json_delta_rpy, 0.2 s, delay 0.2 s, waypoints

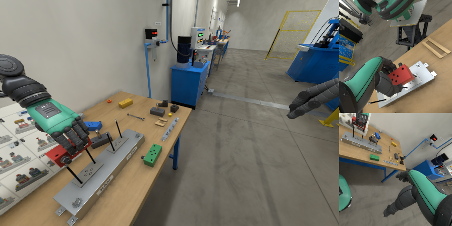R 272 -326 361, -1 0 -100, 86 50 -1, 96, tips 15 -12 123, 21 106 124, 4 106 125, -13 107 122, -28 104 102. L 412 260 211, 3 6 -100, 53 85 7, 41, tips 14 -20 124, 21 -76 126, 4 -76 125, -13 -76 122, -27 -72 109. Base. Camera 151 -10 503, 80 -10 -59, -11 -99 2

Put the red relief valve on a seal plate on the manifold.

{"right": {"position": {"x": -0.2, "y": 0.1, "z": -0.3}, "rotation": {"roll": -0.1, "pitch": -0.4, "yaw": 0.0}, "thumb": {"thumb_x": 0.0, "thumb_y": 0.1, "thumb_z": 0.0}, "index": {"index_x": 0.0, "index_y": -0.1, "index_z": 0.0}, "ring": {"ring_x": 0.0, "ring_y": -0.1, "ring_z": 0.0}}, "left": {"position": {"x": -0.7, "y": 0.1, "z": -0.5}, "rotation": {"roll": -0.6, "pitch": -0.9, "yaw": 1.5}, "grip": 0.26, "thumb": {"thumb_x": -0.1, "thumb_y": -26.0, "thumb_z": -6.9}, "index": {"index_x": -0.3, "index_y": 14.0, "index_z": -3.0}, "middle": {"middle_x": 0.0, "middle_y": 7.4, "middle_z": -2.2}, "ring": {"ring_x": 0.2, "ring_y": 4.9, "ring_z": -1.3}, "little": {"little_x": 0.2, "little_y": 0.2, "little_z": 0.0}}, "base": {"forward": 0.0, "left": 0.3, "turn_left": 0.0}}
